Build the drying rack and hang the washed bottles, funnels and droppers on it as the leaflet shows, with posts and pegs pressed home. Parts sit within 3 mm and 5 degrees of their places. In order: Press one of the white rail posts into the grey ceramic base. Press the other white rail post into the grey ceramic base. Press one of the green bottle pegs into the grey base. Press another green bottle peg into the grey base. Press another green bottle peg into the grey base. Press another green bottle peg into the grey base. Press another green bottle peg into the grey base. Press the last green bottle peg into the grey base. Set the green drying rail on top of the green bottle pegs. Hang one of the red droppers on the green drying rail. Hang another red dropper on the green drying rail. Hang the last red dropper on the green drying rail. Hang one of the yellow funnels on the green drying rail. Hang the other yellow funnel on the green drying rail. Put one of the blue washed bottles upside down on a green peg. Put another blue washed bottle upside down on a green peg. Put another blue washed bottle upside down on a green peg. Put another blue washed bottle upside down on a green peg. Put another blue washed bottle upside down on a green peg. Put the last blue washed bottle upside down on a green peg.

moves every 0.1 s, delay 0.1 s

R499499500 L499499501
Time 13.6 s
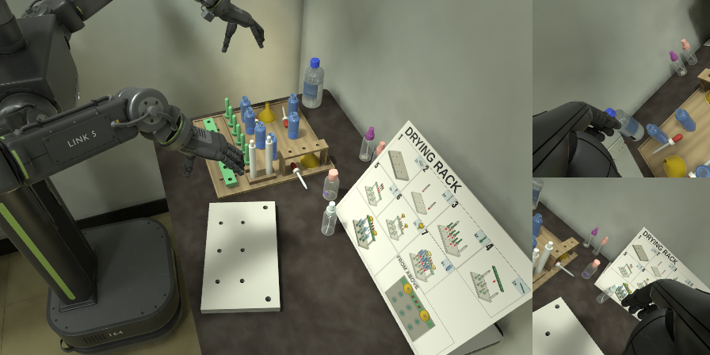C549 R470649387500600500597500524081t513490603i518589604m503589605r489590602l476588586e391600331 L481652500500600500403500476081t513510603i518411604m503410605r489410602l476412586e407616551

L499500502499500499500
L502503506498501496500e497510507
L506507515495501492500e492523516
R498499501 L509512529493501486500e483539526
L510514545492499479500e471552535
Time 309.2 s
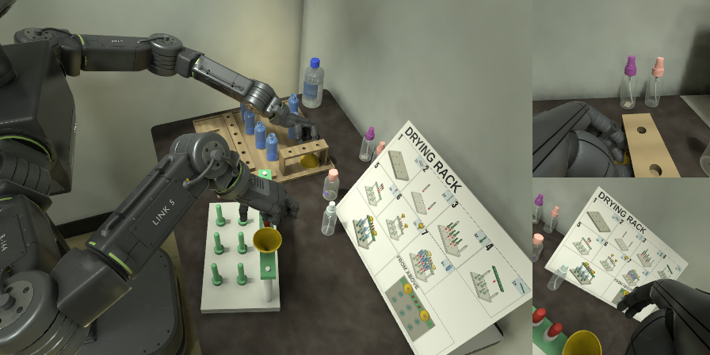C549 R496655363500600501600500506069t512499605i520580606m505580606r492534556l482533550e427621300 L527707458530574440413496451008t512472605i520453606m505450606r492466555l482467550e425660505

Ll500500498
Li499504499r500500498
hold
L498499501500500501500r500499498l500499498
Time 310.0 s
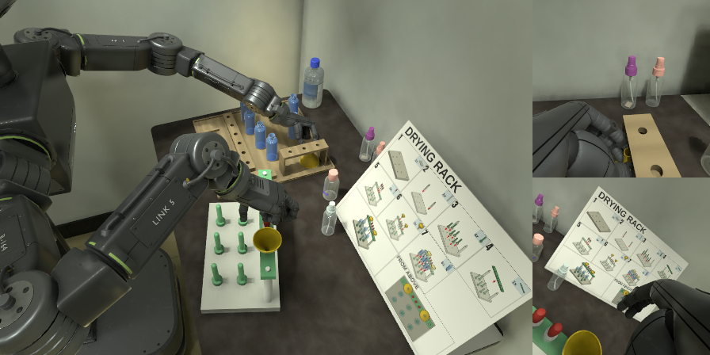C549 R496655363500600501600500506069t512499605i520580606m505580606r492534556l482533550e427621300 L526707459529575441413495451007t513471605i520452606m505450606r492465550l482466545e425659505

L498494506508503504500
L498494508510505504500
L499494509512506504500
L500493510512507505500
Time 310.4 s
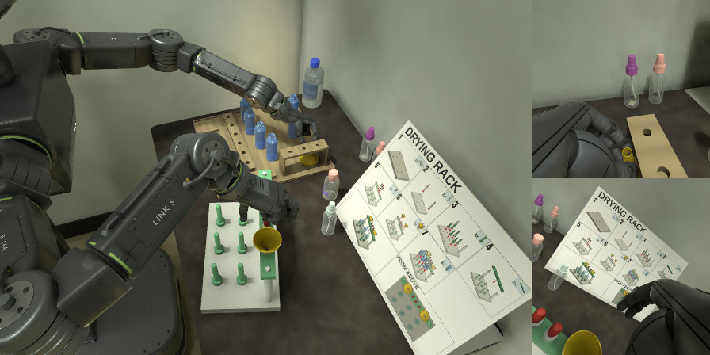C549 R496655363500600500600500506069t512499605i520580606m505580606r492534556l482533550e427621300 L526705461524581447411495454006t513471605i520452606m505451606r492465550l482466545e427656505

L500493510512507505500
L499492509510507504500e506486496
L498493507508505503500
L498494504
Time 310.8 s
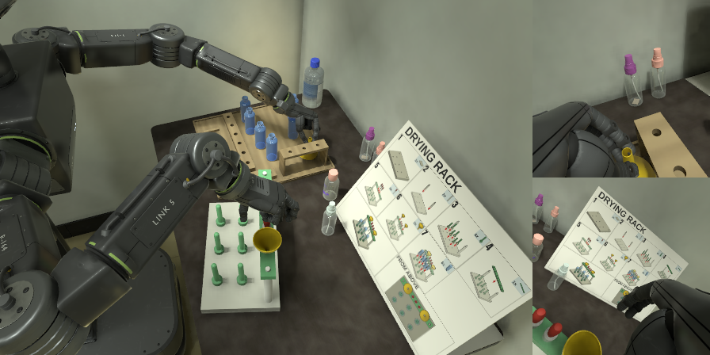C549 R496655363500600501600500506069t512499605i520580606m505580606r492534556l482533550e427621300 L526704464515589457408496461006t513471605i520452606m505451606r492465550l482466545e428652503

hold
L499498501501501500500
hold
hold
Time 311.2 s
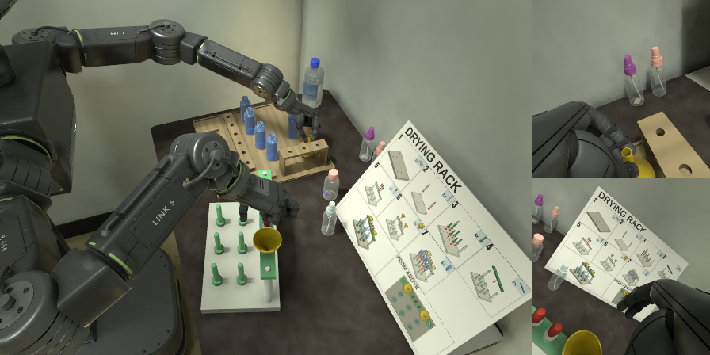C549 R496655363500600501600500506069t512499605i520580606m505580606r492534556l482533550e427621300 L526703465513591460407497463006t513471605i520452606m505451606r492465550l482466545e429650503

hold
Rt500498500i500502500m500502500 L498495503
L497491505
L496486507
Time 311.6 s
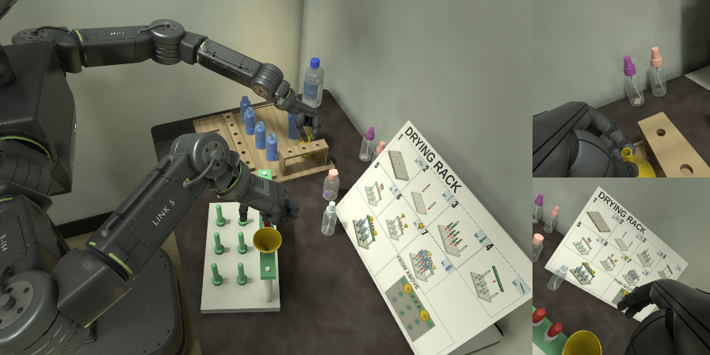C549 R496655363500600501600500506071t512498605i520581605m505581606r492534556l482533550e427621300 L526702466513591461407497463006t513471605i520452606m505451606r492465550l482466545e429650503

L495482508
L495476508
L495470508499500500500
L492464508496499500500
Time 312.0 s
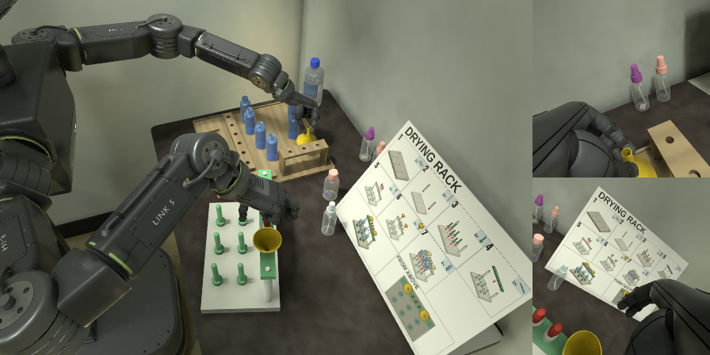C549 R496655363500600501600500506073t512497605i520582605m505582606r492534556l482533550e427621300 L525696468513591460407497463006t513470605i520452606m505451606r492465550l482466545e428647506

L490460508493499499500
L487457508488499499500e487485521
L485458507484499499500
R498499504501500500500 L483464506481498499500
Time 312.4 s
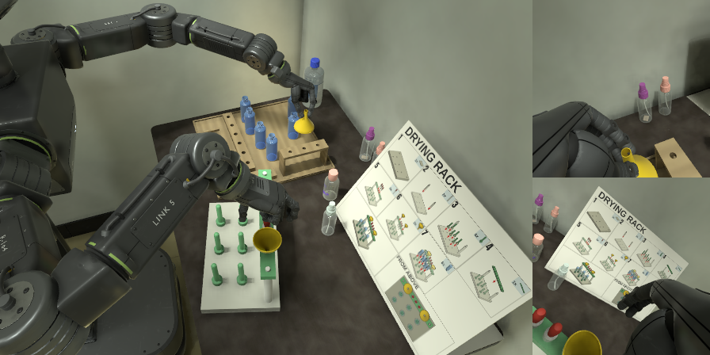C549 R496655363500600501600500506073t512497605i520582605m505582606r492534556l482533550e427621300 L522683470514587453408494462006t513470605i520452606m505452606r492465550l482466545e425643512

R498498508503499500500 L481473505479498499500
R498497515507499500500e503494503 L480484504478498498500
R498496522510499501500 L479492503478498498500
R498496531513499501500 L479495503478498498500
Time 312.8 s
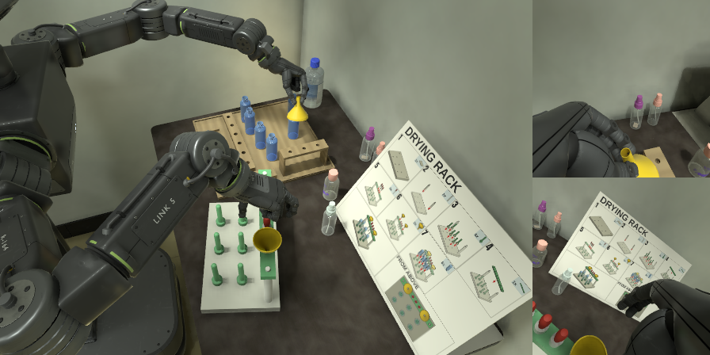C549 R496655366500600505600500507073t512497605i520582605m505582606r492534556l482533550e428621300 L516674471517573434408487462006t513470605i520452606m505452606r492465550l482466545e418642520

R497495537516499502500 L478497502478498498500
R496495542519499502500 L478497502477497499500
R495495546521499502500 L477497502477497499500
R496495548522499502500 L477497502477498498500
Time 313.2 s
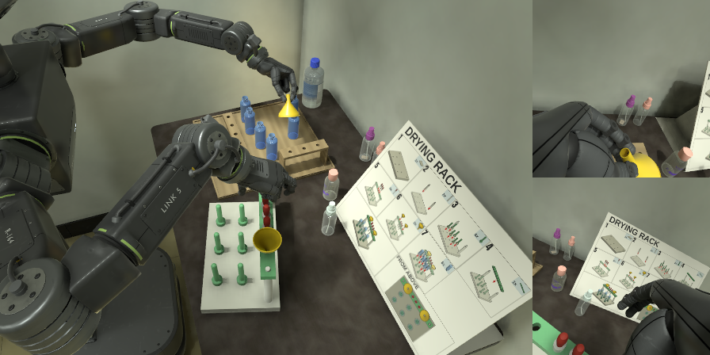C549 R495654379497597523600501508073t512497605i520582605m505582606r492534556l482533550e431619303 L509672471521554418409479463006t512470605i520452606m505452606r492465550l482466545e410647527

R496496549522499503500e514496512 L478498501478498498500
R496496550523499503500e515496513 L478499501478498498500
R495496550523499503500 L478498500478498498500i499505498m500502499r499499499
R494497549523499502500 L478497500478498498500
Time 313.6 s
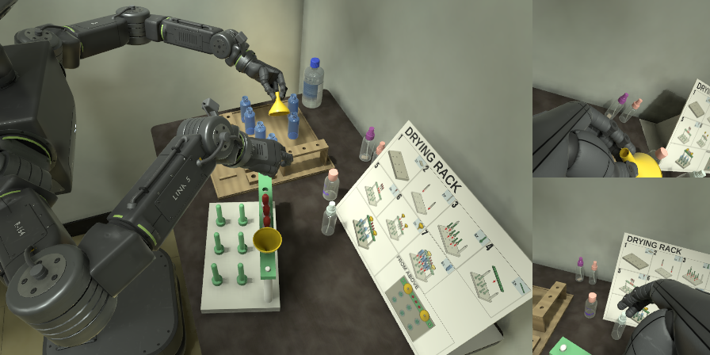C549 R494652396494588547600502509073t512497605i520582605m505582606r492534556l482533550e435618307 L502671471524531408410472467005t512470605i520452606m505452606r492465550l482466545e401653531

R494498547523499502500 L479497500478498498500
R494503542523499502500 L479498500478498498500
R495507537523499502500 L479499499478498498500
R495512532522499502500 L479499498478497498500
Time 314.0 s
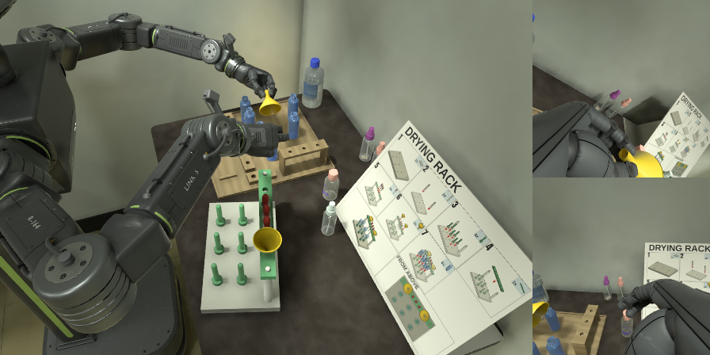C549 R492652412491573567599502511073t512497605i520582605m505582606r492534556l482533550e440619311 L495669471527506404410467472005t512470605i520453605m505452606r491464549l482466545e393659534

R495515529522499502500 L480499496478497498500
R494516528523498503500 L481500494477498498500
R494516528523498503500 L481501493478498498500
R494516527523498503500 L482502493479498498500
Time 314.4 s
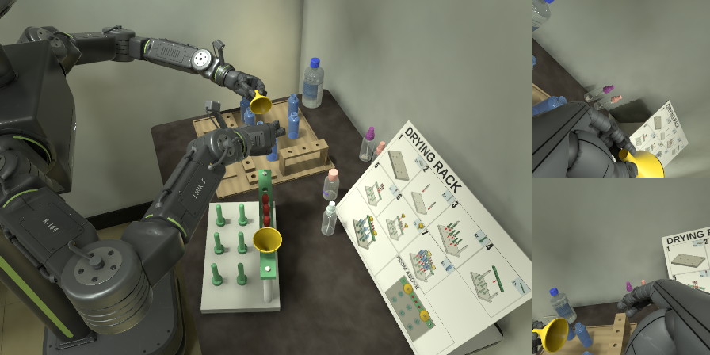C549 R491656423488554583599502513073t512497605i520582605m505582606r492534556l482533550e445626313 L489668470530481406410462479005t512470605i520453605m505452605r491464549l482466545e385668533

R494517527522499502500 L483501493480498498500
R494517527522499502500 L485501494483498498500
R494517528522499502500 L488500495485498498500
R495516527522500503500e500566521 L491500496489499499500t503493498
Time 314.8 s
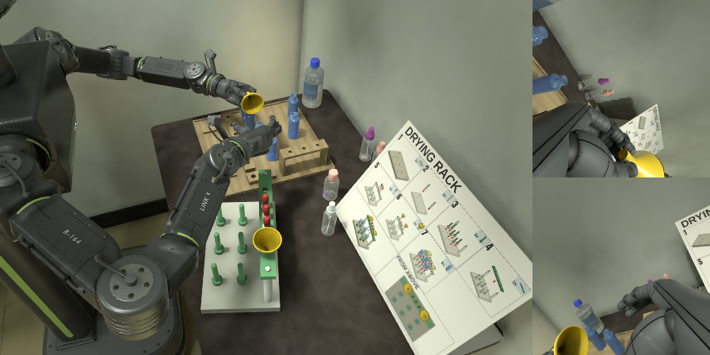C549 R489661433485531594599501516073t512497605i520582605m505582606r492534556l482533550e448642317 L484668468532461413410460485005t512470605i520453605m505452605r491464549l482466545e379681527

R495514526520500502500e496563523 L494499498492499499500
R495511525514500502500e498549524
R495507525
R495504522503501500500 L498499499
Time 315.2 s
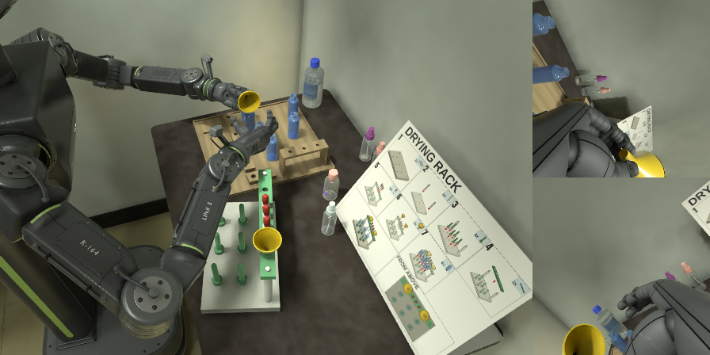C549 R488665442483512598599501517073t512497605i520582605m505582606r492534556l482533550e448661324 L482668468533454418410459487005t513470605i520453605m505452605r491464549l482466545e376687522

R496502517
hold
R498500504
hold
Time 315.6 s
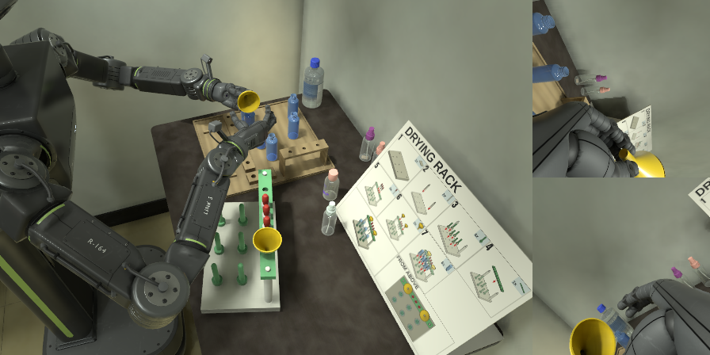C549 R487665448484510598599500516073t512497605i520582605m505582606r492534556l482533550e449667330 L482668468532453418410459487005t513470605i520453605m505452605r491464549l482466545e376688522

Lt500493498m500501500
hold
hold
hold
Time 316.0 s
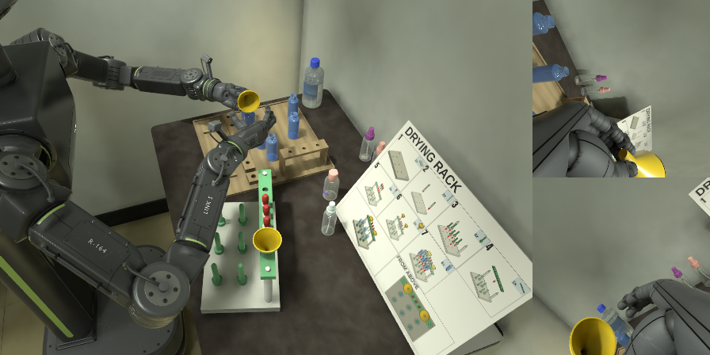C549 R487665448484510598599500516073t512497605i520582605m505582606r492534556l482533550e449667330 L482668468532453418410459487005t512469605i520453605m505452606r491464549l482466545e376688522

hold
R499500498 L499500498
hold
hold
hold
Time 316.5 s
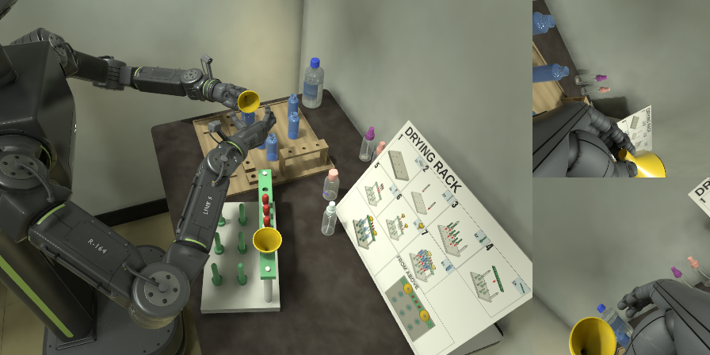C549 R487666448484510598599500516073t512497605i520582605m505582606r492534556l482533550e449667330 L482668468532453418410459487005t512469605i520453605m505452606r491464549l482466545e376688522

hold
R499498500498499500500t500502500i500499500
R499497501497499500500t500504501i499498501m500498500r500500499l500500499 Lt503494498m500502499
R499496503495498499500t500501500i500499500m500499500r499500500l501500500
R500495505494497499500
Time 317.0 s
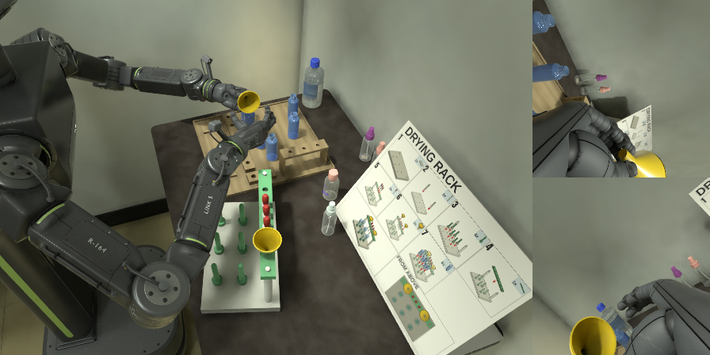C549 R487665448483512598599501517070t513499605i520581606m505581606r492534555l482533550e450666330 L482668468532453418410459487005t513469605i520453605m505452606r491464549l482466545e376688522

R500494506493497499500t500504500i500498500m500498500r500500499l500500499
R500494505493497499500t500500499i500500499r501500500l500499500
R499494505493497499500t501500500i499500500m500499500l500500501
R499495505493497499500t500504500i500497500m500497499r500500499l500500499
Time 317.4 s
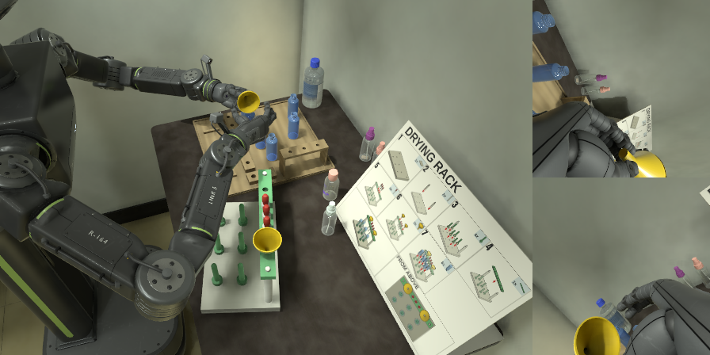C549 R487664450481519596598501520066t513501605i520579606m505579606r492534555l482533549e453658331 L482668468532453418410459487005t514469604i520453605m505452606r491464549l482466545e376688522

R499495505493497499500t500500499i500499500m500500499r499500500l500500501
R500495505492497499500t500499500
R499497507493497499500r500500501l500500501
R499499509494498499500t500499500 Lt500494498
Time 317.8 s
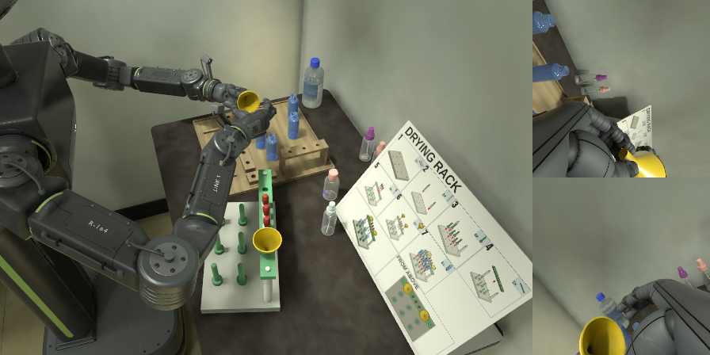C549 R487663451477527594597502523065t513501604i520578605m505578605r491534555l482533550e456650332 L482668468532453418410459487005t514469604i520453605m505452606r491464549l482466545e376688522

R497501511495498500500m500500501
R497502511496498500500
hold
hold
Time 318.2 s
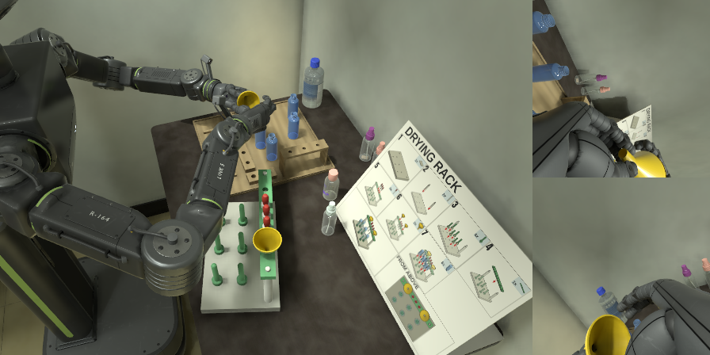C549 R486663455475532591597503525066t513500604i520579605m505579605r492534555l482533550e459645336 L482668468532453418410459487005t513469604i520453605m505452606r491464549l482466545e376688522

hold
hold
Rt500505500i500495500m500495500
hold
Rt500505500i500495500m500495500
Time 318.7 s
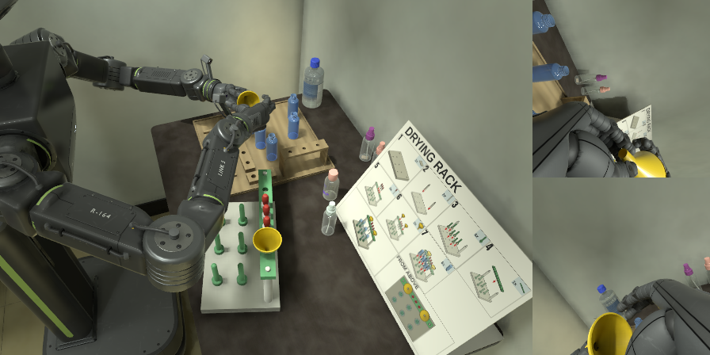C549 R486664456475533591597503526064t513501604i520577605m505577606r492534555l482533550e459644337 L482668468532453418410459487005t513469604i520453605m505452606r491464549l482466545e376688522

Rt500505500i500495500m500495500
Rt500505500i500495500m500495500
Rt499500500i500495500m500495500
Rt500503500i500499500m500499499
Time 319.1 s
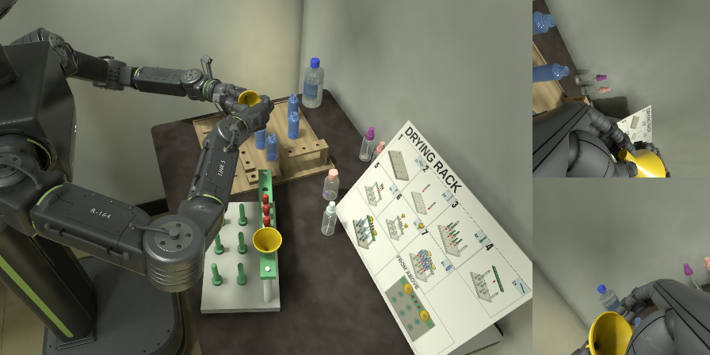C549 R486664456475533591597503526053t513506604i520571605m505571606r492534555l482533550e459644337 L482668468532453418410459487005t512469604i520453605m505452606r491464549l482466545e376688522

Rt500508500i500499500m500499499r500500498l501500498
hold
Ri500497500m500497500r500500497l501500498
Rl500500498 Lt502494498
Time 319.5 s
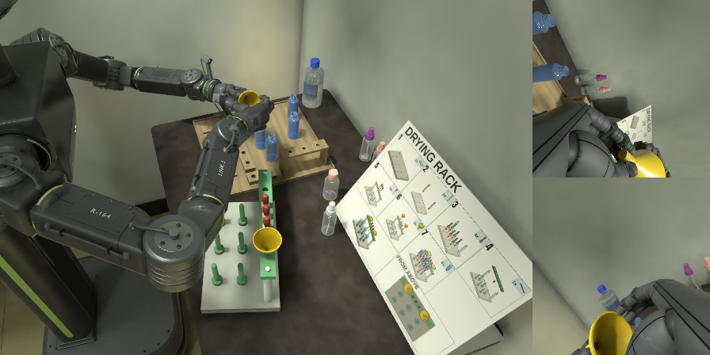C549 R486664456475533591597503526052t513507604i520571605m505571605r492534554l483533549e459644337 L482668468532453418410459487005t512469604i520453605m505452606r491464549l482466545e376688522

Rr500500498l500500498
Rr500500498l500500498 Lt502495499i499503499
Lt500498500i500501500m500501500
Lt500501500i500499500m500499500
Lt500501500i500499500m500498500
Rt501506500i499497500r500501499l500501499 Lt500502500i500498500m500498500
Lt500502500i500498500m500497500
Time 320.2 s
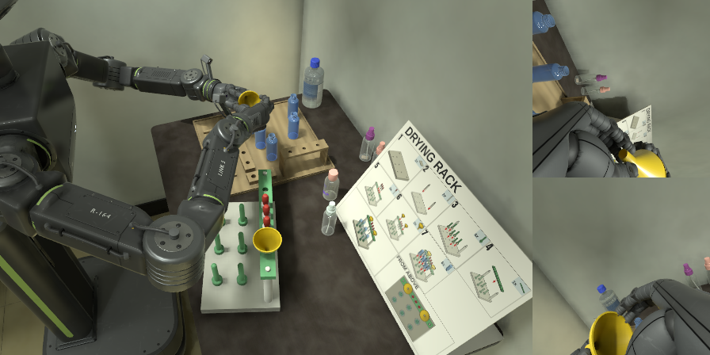C549 R486664456475533591597503526052t513507604i520571605m505571605r492534551l482533546e459644337 L482668468532453418410459487008t512471605i520451606m505450606r491464549l482466545e376688522

Lt500506500i500494500m500494500r500500501l500500501
Lt500511500i500489500m500490500r500502503
Li500490500m500491500l500500502
Lr500501503l500500502
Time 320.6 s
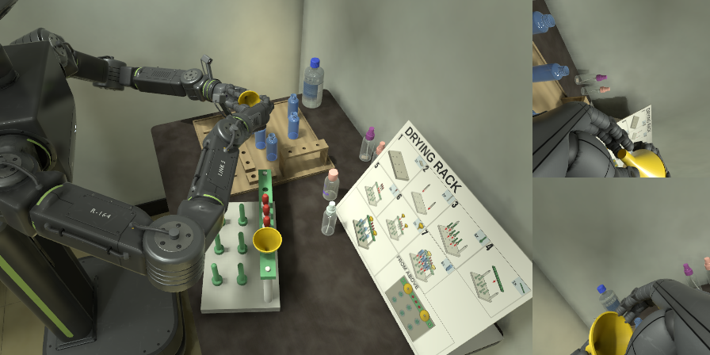C549 R486664456475533591597503526052t513507605i520571605m505571605r492535550l482534545e459644337 L482668468532453418410459487020t512477605i520445606m505444606r491465551l482466546e376688522

hold
Lr500500502l500500501
Lr500500502l500500501
hold
Ll501501502
hold
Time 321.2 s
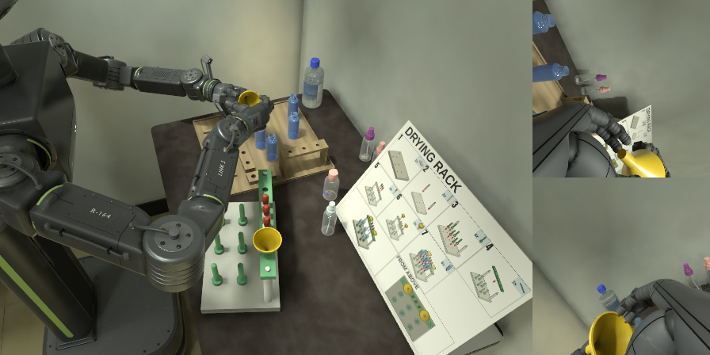C549 R486664456475533591597503526052t513507605i520571605m505571605r492535550l482534545e459644337 L482668468532453418410459487032t512483605i520439606m505438606r491466555l482467549e376688522

hold
R500497496
R501495491e499490495
R503493485
R503492482499500499500
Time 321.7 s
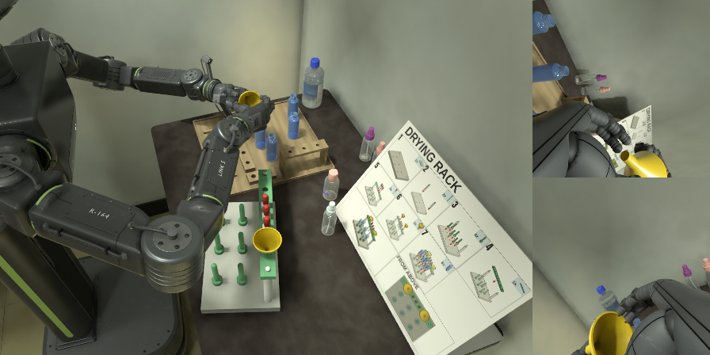C549 R486663454475533591597503526052t513507605i520571605m505571605r492535550l482534545e459643336 L482668468532453418410459487032t512483605i520439606m505438606r491466555l482467550e376688522

R503492481495500499500 L500499499502501500500
R503492482491501498500 L500499499504501500500
R504493481486501497500 L501499500507501500500
R505493479483501496500 L502499499510502500500
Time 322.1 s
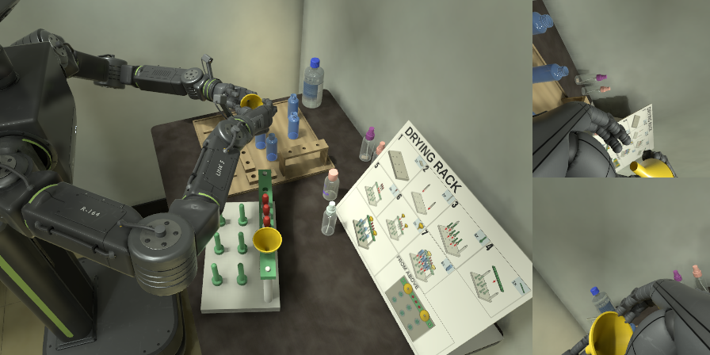C549 R488661448476539589597503525052t513507605i520571605m505571605r492535550l482534545e458636332 L482668467532456416409460487032t512483605i520439606m505438606r491466555l482467550e376687523

R505492477480501495500 L504500499514503500500
R505491475478501495500 L505500499518504501500
R505491475477502495500 L506500499521504501500
R505491475477502494500e486451506 L506500500522504501500e518454520
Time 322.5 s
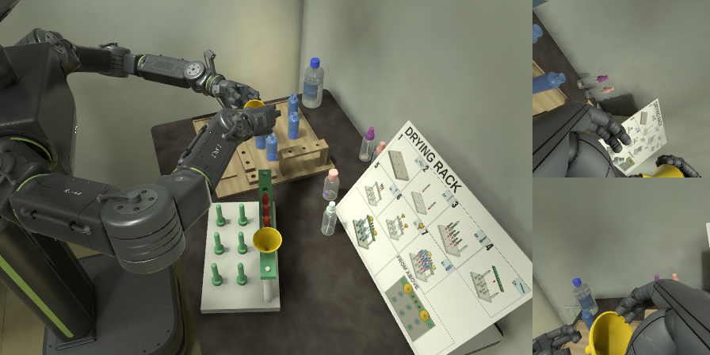C549 R490659440479559578597503523052t513507605i520571605m505571605r492535550l482534545e455618331 L484669467529470409409462484032t512483605i520439606m505438606r491466555l482467550e379680528

R505492475477502494500e488464504 L506500500523504501500
R504492475477501495500t499506500i500497500e491476502 L506500500523505501500
R504493476477501495500e493484502 L506500500523505501500
R503492477477501495500e495489502 L506500499524505500500
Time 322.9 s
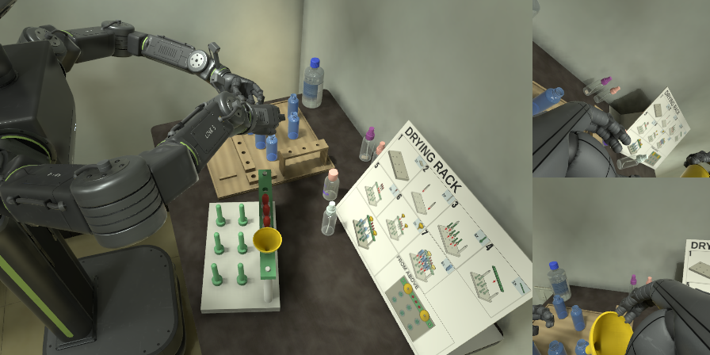C549 R492657431486578560598503520052t513507605i520571605m505571605r492535550l482534545e450604331 L486670466524495403408466479032t512483605i520439606m505438606r491466555l482467550e385665534

R503493478477501495500e496489504 L506500499524504500500
R503494477477501495500e495486507 L506500498524504501500
R502496477478501495500 L506499498523504501500
R502499477480501496500 L506499497523505501500
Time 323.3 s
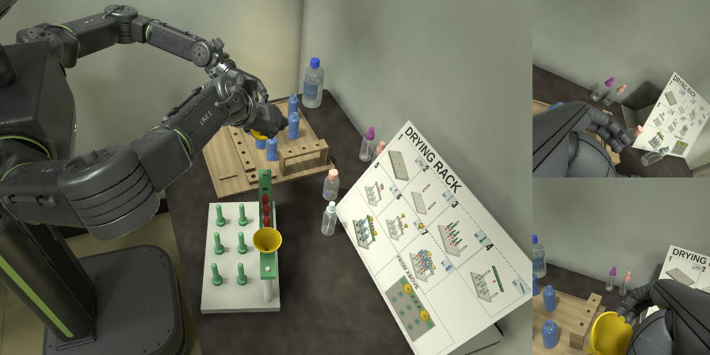C549 R494656423491592538598502518051t512507605i520571605m505571605r492535550l482534545e448600332 L488671466519521404407471476032t512483605i520439606m505438606r491466555l482467550e391654536

R501503477482501496500 L506500497523505501500
R501507476483501496500e500497502 L506500496523505501500
R501509476483501496500t501506500e502503499 L506500496523504500500
R501510475483501496500e502504499 L506500496523504500500
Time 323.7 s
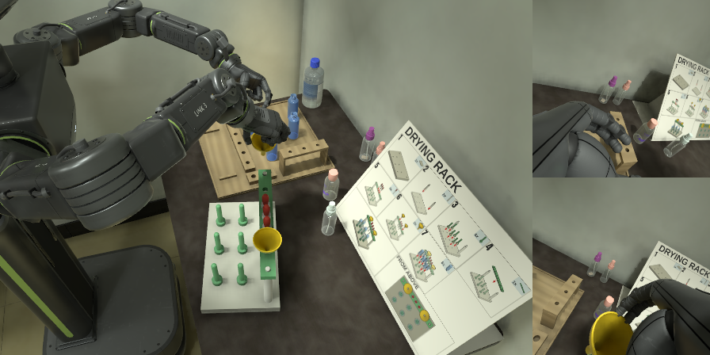C549 R495657414496598518599501517051t512507605i520571605m505571605r492535550l482534545e446597333 L490672465513546412406477474032t512483605i520439606m505438606r491466555l482467550e396649535

R501510476485501496500e503507499 L506501496523505500500
R500510478486501497500e504509497 L506500496523505501500
R500512481490501498500 L505501495524505501500
R499514485494500499500 L505500495524504500500
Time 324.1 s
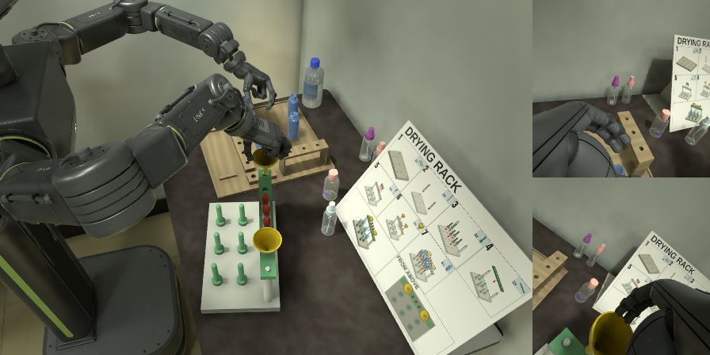C549 R496661406500600501599500515052t513507605i520571605m505571605r492535550l482534545e447599332 L493673465508567427405483474032t512483605i520439606m505438606r491466555l482467550e402644533

R498514489497500499500 L505501496523504500500e521483487
R498512492 L506500496523504500500
L505501495523505501500
R499503498 L505501495523505501500
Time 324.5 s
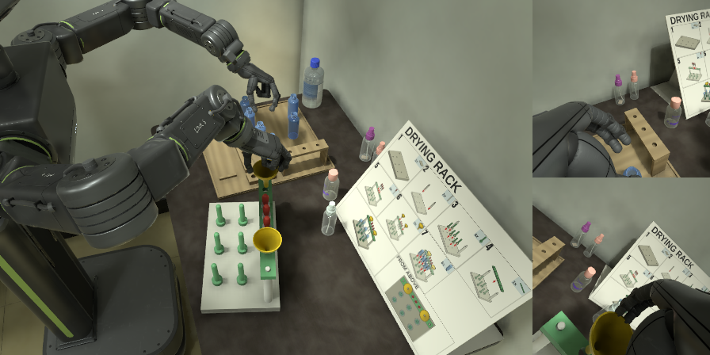C549 R496665402501600497599499515051t513507605i520571605m505571605r492535550l482534545e447602330 L495675464505585447404490476032t512483605i520439606m505438606r491466555l482467550e409639529

L505501495522505501500
L505502495522504500500
L505505496520504500500
L505509496518503500500
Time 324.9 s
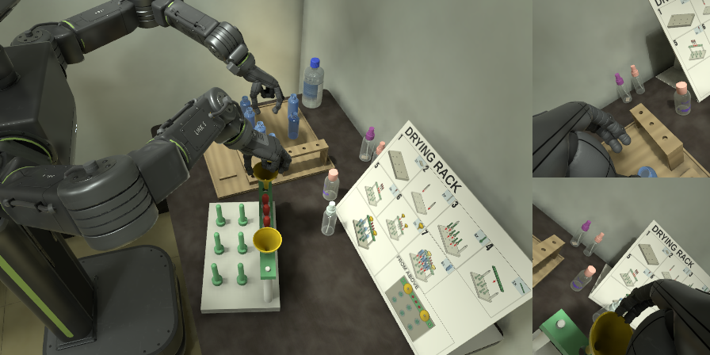C549 R496666402501600497599499515051t513507605i520571605m505571605r492535550l482534545e447602330 L497676463501595470402495479032t512483605i520439606m505438606r491466555l482467550e415634523

L505517496515503500500
L505524495514503500500
L504528495513503500500e515504483
L504527495512503500500
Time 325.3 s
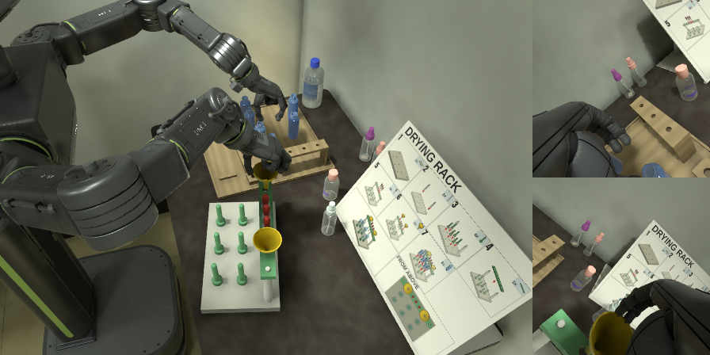C549 R496666402501600497599499515051t513507605i520571605m505571605r492535550l482534545e447602330 L499682462500599488402498482032t512483605i520439606m505438606r491466555l482467550e420633518

L503521495510502500500
L501515496508501500500
L500508498
hold
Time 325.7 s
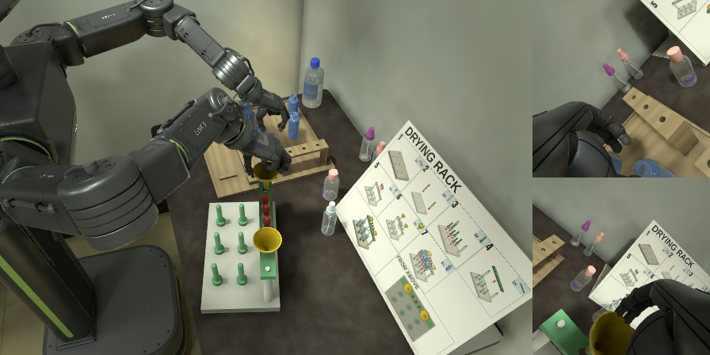C549 R496666402501600497599499515051t513507605i520571605m505571605r492535550l482534545e447602330 L500689461500600499401500484032t512483605i520439606m505438606r491466555l482467550e424635513

L499501500
hold
hold
Rt502506500
hold
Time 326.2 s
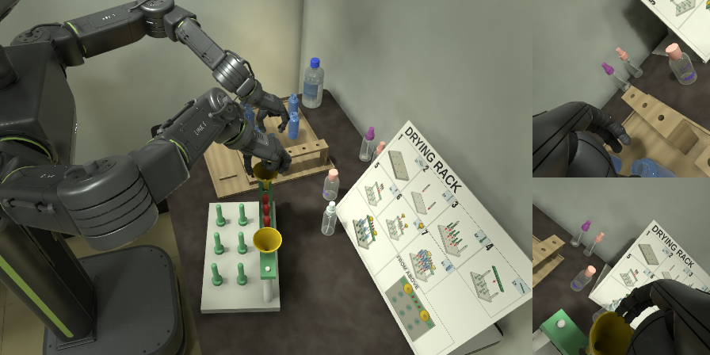C549 R496666402501600497599499515051t513507605i520571605m505571605r492535550l482534545e447602330 L500690461500600500401500484032t512483605i520439606m505438606r491466555l482467550e425635512

R498500501501500501500
R498502502
R498503501
R498503501t499507500
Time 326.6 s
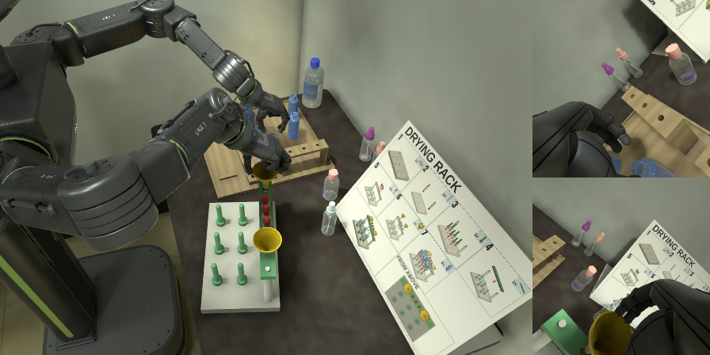C549 R495666402500600498599500515052t514507605i520571605m505571605r492535550l482534545e448602329 L500690461500600500401500484032t512483605i520439606m505438606r491466555l482467550e425635512

R498503500
R498504500
R498505500
R498506500
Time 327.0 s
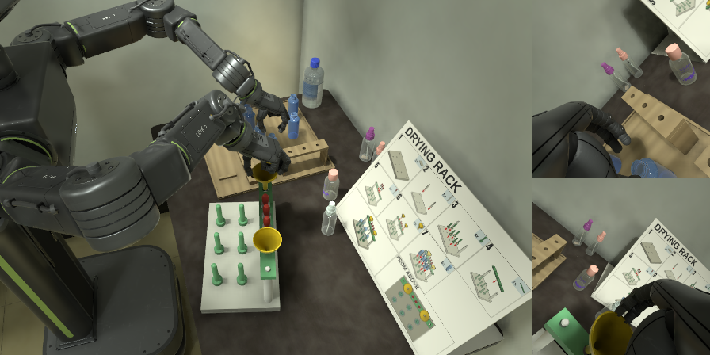C549 R495668402500600498599500515051t513507605i520571605m505571605r492535550l482534545e448603330 L500690461500600500401500484032t512483605i520439606m505438606r491466555l482467550e425635512

R498507500
R499507500
R499508500
R499507500e505508500
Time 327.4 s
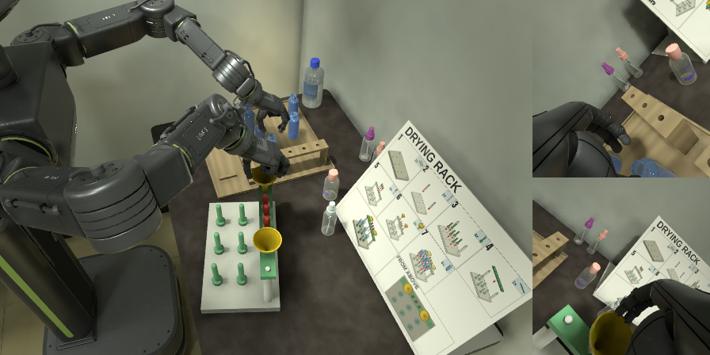C549 R495670402500600498599500515051t513507605i520571605m505571605r492535550l482534545e449604330 L500690461500600500401500484032t512483605i520439606m505438606r491466555l482467550e425635512

R499507500e506511499
R499506500e505511499
R499505500
R499503501
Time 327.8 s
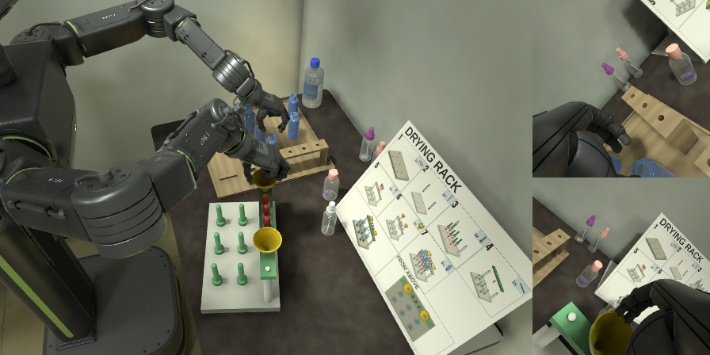C549 R495673402500600498599500515051t513507605i520571605m505571605r492535550l482534545e450607329 L500690461500600500401500484032t512483605i520439606m505438606r491466555l482467550e425635512

hold
hold
R499500500
hold
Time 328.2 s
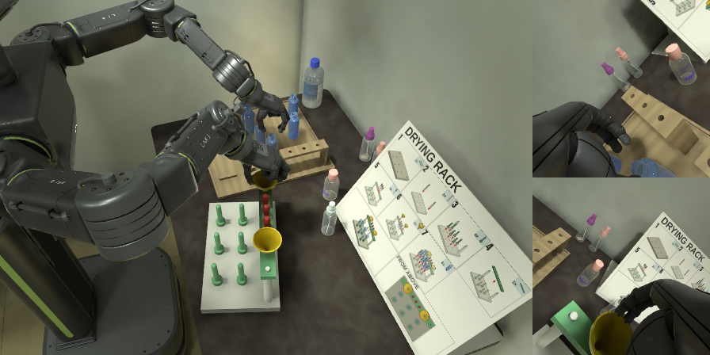C549 R495674402500600498599500515051t513507605i520571605m505571605r492535550l482534545e450608329 L500690461500600500401500484032t512483605i520439606m505438606r491466555l482467550e425635512

hold
L498504501t501496499i500503499m500503499
R499500500 L498509501t501493499i499504499m500504499r500500498l500500498
L498514502t500497500i500502500m500502500r501500500l500501500
